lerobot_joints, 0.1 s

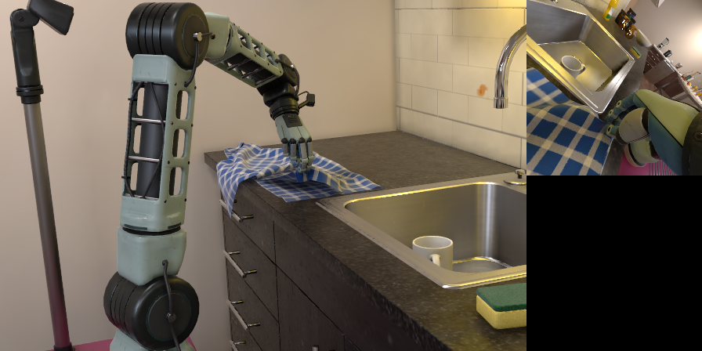R joints -19 6 26 106 -28 95 138, 634 159 975, 0 1 -100, 3 -100 -1, 0, tips 14 36 103, 20 47 104, 5 46 104, -9 36 47, -18 35 43. Camera 120 -1283 1328, 28 93 -23, 95 -30 -6
{"j1.pos": -19.2, "j2.pos": 6.4, "j3.pos": 25.9, "j4.pos": 106.0, "j5.pos": -28.3, "j6.pos": 94.9, "j7.pos": 138.3, "grip.pos": 0, "thumb_x.pos": 13.6, "thumb_y.pos": 35.8, "thumb_z.pos": 103.0, "index_x.pos": 20.2, "index_y.pos": 47.2, "index_z.pos": 104.5, "middle_x.pos": 5.5, "middle_y.pos": 46.0, "middle_z.pos": 104.5, "ring_x.pos": -8.8, "ring_y.pos": 35.9, "ring_z.pos": 46.9, "little_x.pos": -18.3, "little_y.pos": 35.5, "little_z.pos": 42.8}

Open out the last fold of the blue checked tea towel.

{"j1.pos": -18.1, "j2.pos": 7.2, "j3.pos": 25.3, "j4.pos": 99.5, "j5.pos": -32.7, "j6.pos": 96.6, "j7.pos": 127.9, "grip.pos": 0, "thumb_x.pos": 13.6, "thumb_y.pos": 42.7, "thumb_z.pos": 100.7, "index_x.pos": 18.9, "index_y.pos": 43.5, "index_z.pos": 103.2, "middle_x.pos": 5.0, "middle_y.pos": 42.7, "middle_z.pos": 103.1, "ring_x.pos": -9.0, "ring_y.pos": 36.1, "ring_z.pos": 46.6, "little_x.pos": -17.9, "little_y.pos": 35.5, "little_z.pos": 42.9}
